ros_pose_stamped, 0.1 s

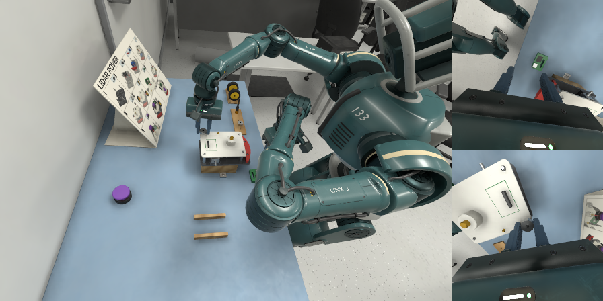R 532 -3 125, 0 0 -100, 99 12 0, 24. L 279 50 120, 0 0 -100, 91 43 0, 54. Base. Camera 436 550 675, 0 -66 -75, -98 -15 12
right_pose: {position: {x: 0.5324, y: -0.0027, z: 0.1250}, orientation: {x: -0.662, y: -0.750, z: 0.001, w: 0.000}}
right_gripper: {position: 0.0243}
left_pose: {position: {x: 0.2786, y: 0.0502, z: 0.1198}, orientation: {x: 0.536, y: 0.844, z: 0.001, w: 0.000}}
left_gripper: {position: 0.0538}
base: {forward: 0.0000, left: 0.0000, turn_left: 0.000}

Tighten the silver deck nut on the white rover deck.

right_pose: {position: {x: 0.5339, y: -0.0004, z: 0.1250}, orientation: {x: -0.826, y: -0.563, z: 0.000, w: -0.002}}
right_gripper: {position: 0.0000}
left_pose: {position: {x: 0.2794, y: 0.0504, z: 0.1201}, orientation: {x: 0.536, y: 0.844, z: 0.000, w: 0.001}}
base: {forward: 0.0001, left: 0.0001, turn_left: 0.000}
